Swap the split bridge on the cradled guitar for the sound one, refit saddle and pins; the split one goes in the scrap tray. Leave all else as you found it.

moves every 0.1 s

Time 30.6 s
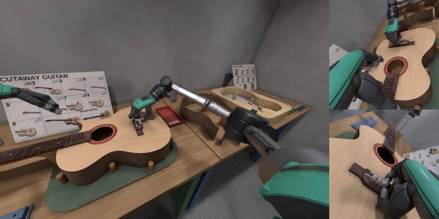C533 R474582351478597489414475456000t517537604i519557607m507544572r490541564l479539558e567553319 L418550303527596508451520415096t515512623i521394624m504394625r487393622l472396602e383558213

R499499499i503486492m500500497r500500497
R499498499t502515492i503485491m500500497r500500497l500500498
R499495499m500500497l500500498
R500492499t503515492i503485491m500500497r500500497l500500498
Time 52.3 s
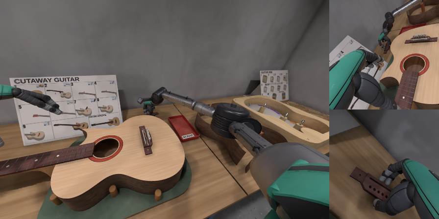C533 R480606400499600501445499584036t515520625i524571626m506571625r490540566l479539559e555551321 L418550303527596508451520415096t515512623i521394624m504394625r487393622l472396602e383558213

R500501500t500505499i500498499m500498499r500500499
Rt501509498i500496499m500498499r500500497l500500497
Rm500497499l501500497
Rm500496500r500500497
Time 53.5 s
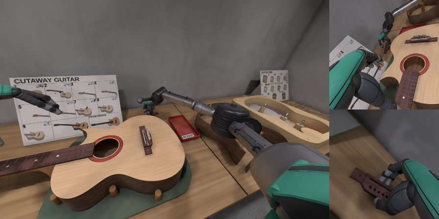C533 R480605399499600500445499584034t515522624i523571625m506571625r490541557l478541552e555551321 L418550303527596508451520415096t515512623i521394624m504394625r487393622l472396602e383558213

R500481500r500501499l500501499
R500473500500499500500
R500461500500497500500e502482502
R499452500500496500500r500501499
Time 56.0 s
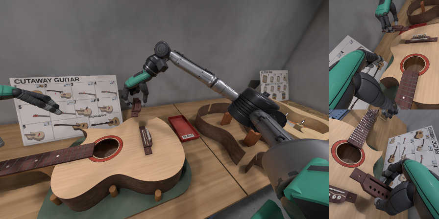C533 R474556349500600500401500483034t515522624i523571625m507571625r490542556l478541551e567538321 L418550303527596508451520415096t515512623i521394624m504394625r487393622l472396602e383558213

B493505494
B483512484
Rt502508498r499501500 B472519474
B465524468
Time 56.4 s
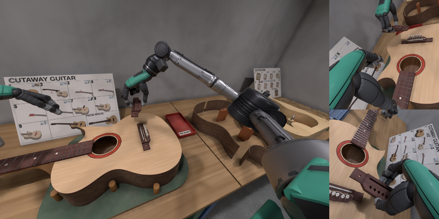C533 R474557349500600499401500483034t515522624i523571625m507571625r490542556l478541551e567538319 L418550302527596507451520415096t515512623i521394624m504394625r487393622l472396602e383558212

B464525467
B468522471
B478515480
B490507490
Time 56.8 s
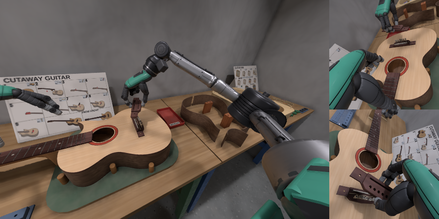C532 R474556349500600500401500483034t516522624i523571625m507571625r489543556l478541551e567538322 L418550303527596508451521415096t515512623i521394624m504394625r487393622l472396602e383558215

hold
hold
hold
Rt500508499
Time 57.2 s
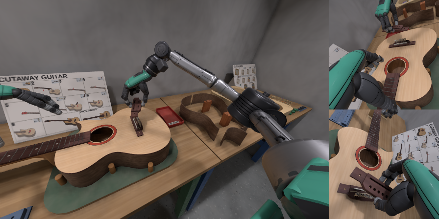C533 R474557349500600499401500483034t516522624i523571625m507571625r489543556l478541551e567538320 L418550303527596507451520415096t515512623i521394624m504394625r487393622l472396602e383558213

hold
hold
hold
hold
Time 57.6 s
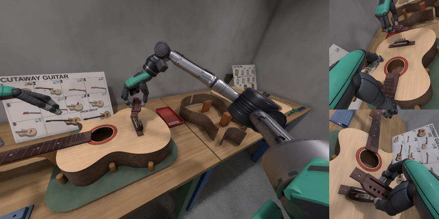C533 R474556349500600500401500483034t515522624i523571625m507571625r489543556l478541551e567538321 L418550303527596508451520415096t515512623i521394624m504394625r487393622l472396602e383558213

hold
hold
R505502501500497500500
R511505505500494500500
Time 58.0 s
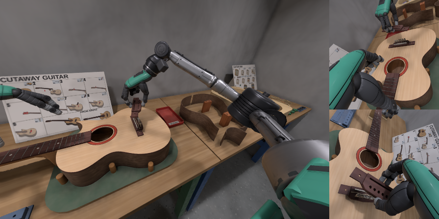C533 R475557349500600500402500481034t515522624i523571625m507571625r489543556l478541551e567538321 L418550303527596508451520415096t515512623i521394624m504394625r487393622l472396602e383558213

R522510511499489500500
R530515514499484500500
R531518514499484500500
R526519512500486500500
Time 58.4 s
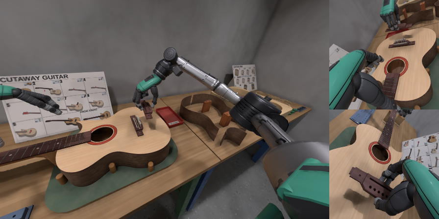C533 R485562354499600499407499463034t515522624i523571625m507571625r489543556l478541551e570541320 L418550303527596508451520415096t515512623i521394624m504394625r487393622l472396602e383558213

R517522508500491500500
R509525504500495500500
R503527502
R501526500e505506498
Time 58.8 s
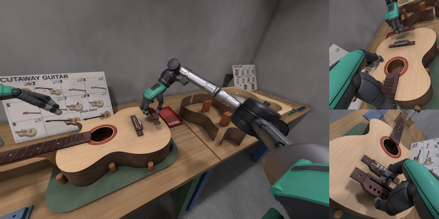C533 R490573357499600499411499455034t515522624i523571625m507571625r489543556l478541551e571546319 L418550303527596508451520415096t515512623i521394624m504394625r487393622l472396602e383558213

R500520499
R500513500
R500509500
R500507500
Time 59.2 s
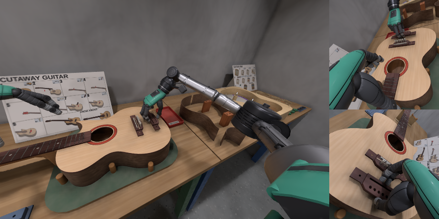C533 R490579357499600499411499455034t515522624i523571625m507571625r489543556l478541551e572547319 L418550303527596508451520415096t515512623i521394624m504394625r487393622l472396602e383558213

hold
R500501499
Rt499508499
hold
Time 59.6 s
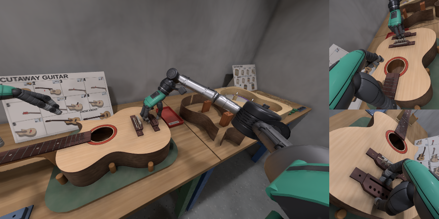C533 R490581357499600499411499455034t515522624i523571625m507571625r489543556l478541551e573548318 L418550303527596508451520415096t515512623i521394624m504394625r487393622l472396602e383558213

hold
hold
Rt501504500i500498500m500498500
Rt501500500i500501500m500499500
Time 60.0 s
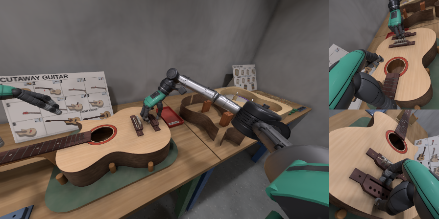C533 R490581357499600499411499455035t514521625i524571625m507571625r489543556l478541551e573548318 L418550303527596508451520415096t515512623i521394624m504394625r487393622l472396602e383558213

Rt500499500m500501500
Rt500499500i500502500m500502500
Rt500498500i500502500m500503500
Rt500497500i500503500m500503500
Rt500497500i500503500m500503500r500500501l500500501
